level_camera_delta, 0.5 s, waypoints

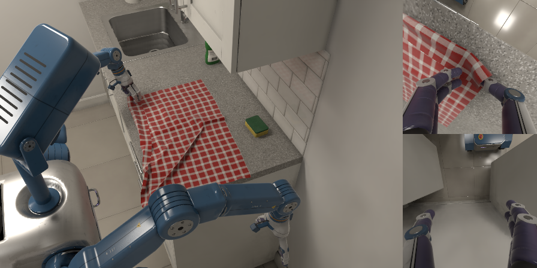R 202 1080 581, 0 100 0, -38 0 93, 126, tips 0 -75 146, 12 74 147, -12 74 147. L -333 1157 1351, 29 95 -9, -69 27 67, 28, tips 0 23 145, 12 -22 147, -12 -22 146. Camera 2095, -1 72 69, 100 2 0

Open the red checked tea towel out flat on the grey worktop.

R500500500500500500500 L500500500500500500483t500491500i500509500m500509500
